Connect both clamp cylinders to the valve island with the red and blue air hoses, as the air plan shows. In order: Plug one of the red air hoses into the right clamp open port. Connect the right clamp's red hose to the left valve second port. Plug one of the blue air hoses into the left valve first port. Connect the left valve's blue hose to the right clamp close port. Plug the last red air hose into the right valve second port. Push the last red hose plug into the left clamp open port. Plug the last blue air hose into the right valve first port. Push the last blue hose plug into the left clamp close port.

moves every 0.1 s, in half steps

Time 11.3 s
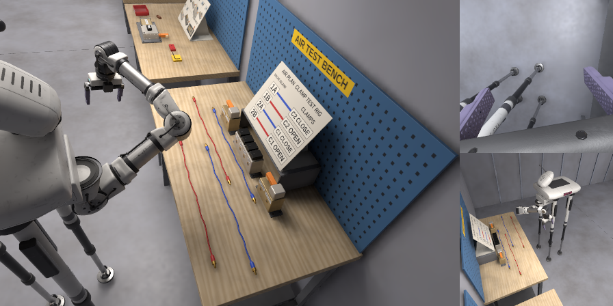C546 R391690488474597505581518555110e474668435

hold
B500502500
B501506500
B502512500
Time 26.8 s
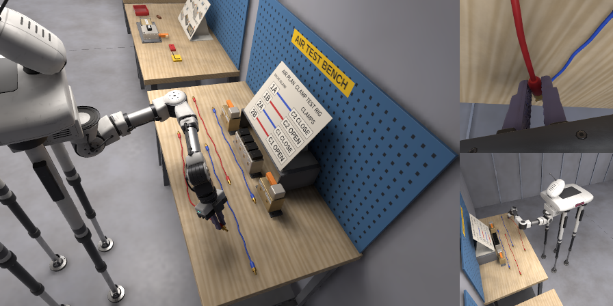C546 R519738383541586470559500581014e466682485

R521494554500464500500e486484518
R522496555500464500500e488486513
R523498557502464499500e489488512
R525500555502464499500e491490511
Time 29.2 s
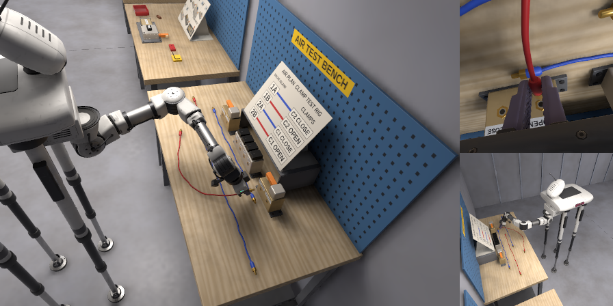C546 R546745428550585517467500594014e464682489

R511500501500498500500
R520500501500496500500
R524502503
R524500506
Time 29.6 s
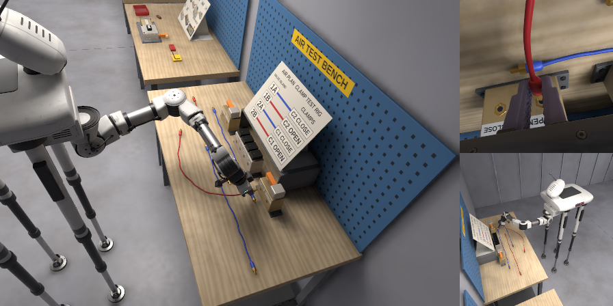C546 R550745428549585518466500594014e465683487

R519500507
R515500505
R514500504
R511500504e502496496
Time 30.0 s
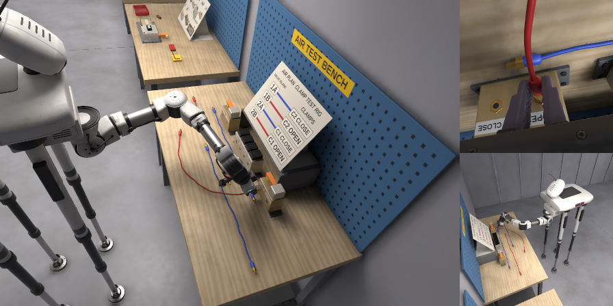C546 R553745429549585518466500594014e466684486

R508498503
hold
hold
hold
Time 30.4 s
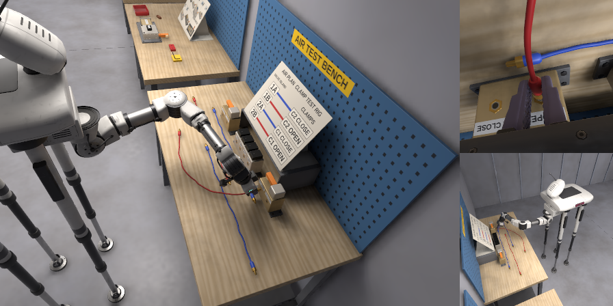C546 R554745429549585518466500594014e466683486

hold
hold
hold
R512498505
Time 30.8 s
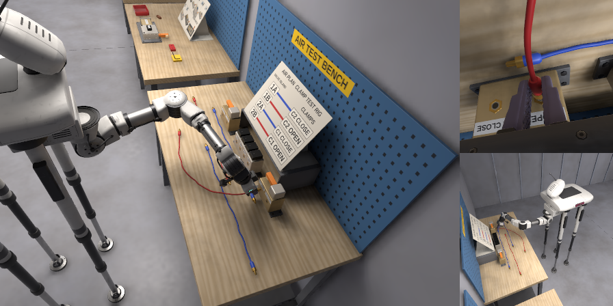C546 R554745429549585518466500594014e466683486

R521498508502500496500
R524498509
R525498510500500494500
hold
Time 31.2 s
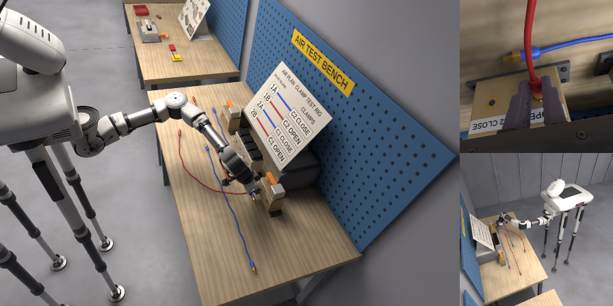C546 R556745430549585518466500594014e467684485

hold
hold
R505498503502500496500
R497500500500500497500
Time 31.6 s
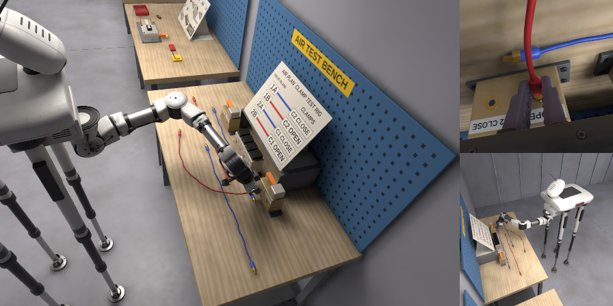C546 R556745430549585518466500594014e467684485

R496500498
hold
hold
R497498500501500502522
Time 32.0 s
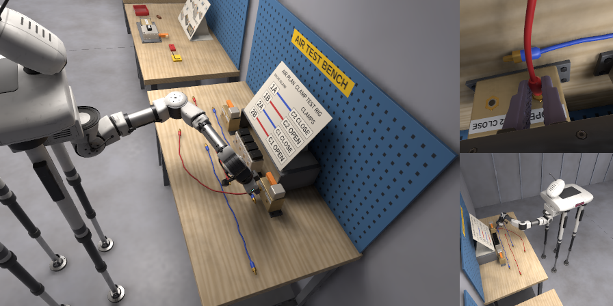C546 R556745430550585518466500594014e466684485

hold
hold
hold
hold
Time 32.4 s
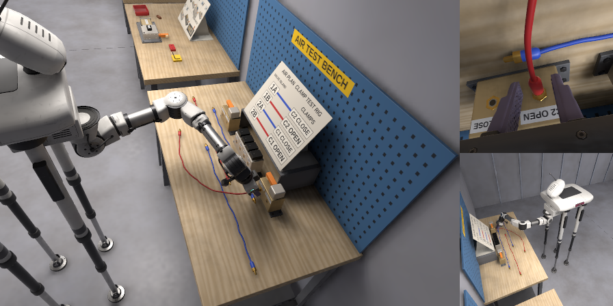C546 R556745430549585518466500594036e466684485

hold
hold
hold
R489482499e492484507
R474460501500498500500e485470513
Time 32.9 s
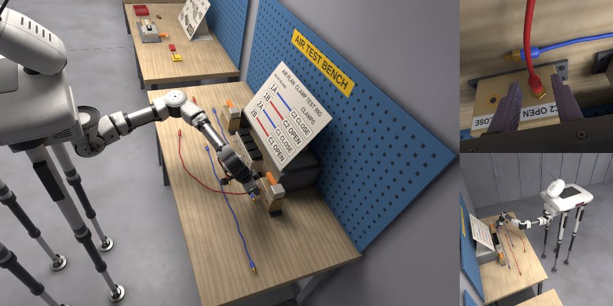C546 R554742430550585518466499594036e466683486

R455440513498488501500e477458520
R439432527498480501500e468454528
R429438544498472501500e461454534
R423448555498468501500e455458540
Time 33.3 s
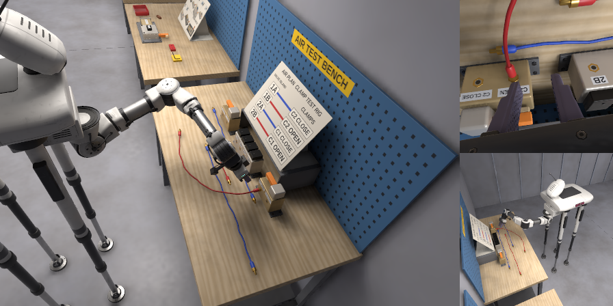C546 R541729437546585525451501587036e459673492

R421456564500466503500e455478545
R419466571500466503500e454500551
R417476575500466503500
R419482577500464503500
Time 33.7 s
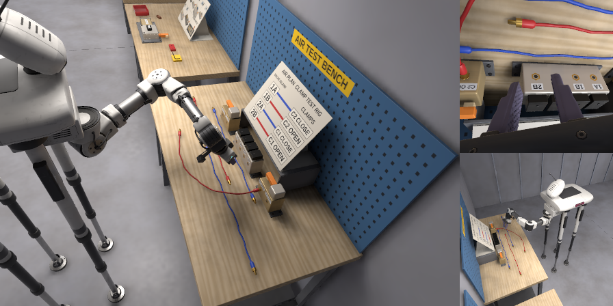C546 R523722453537586535431500572036e449671503

R420488578498464501500
R420496581498464501500e433488545
R418502583500466503500e429490544
R420506581500466503500e427492541
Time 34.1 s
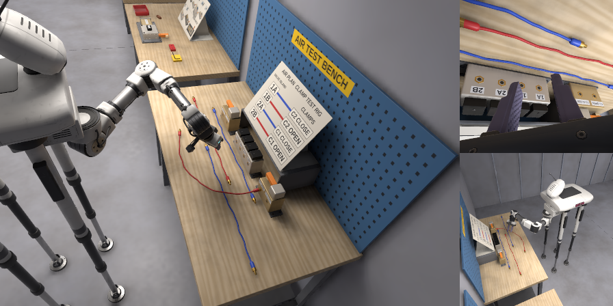C546 R506721470527586543415500552036e434669513

R422512581497464503500e423486536
R425518582498464501500e421492535
R424524580498466501500e421502532
R426530579498468501500e419510532
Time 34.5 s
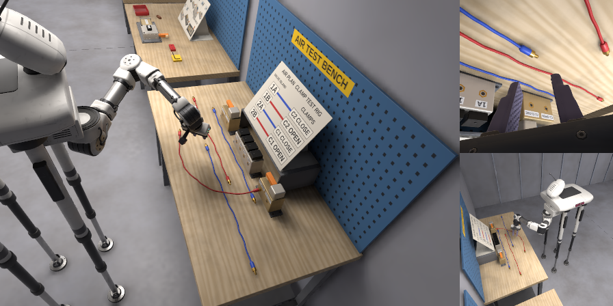C546 R489725488515587547404501529036e417668521

R428532579498468501500e423516528
R430536578498466501500e425520524
R431542576498466501500e426520519
R434544574498468501500e428520515
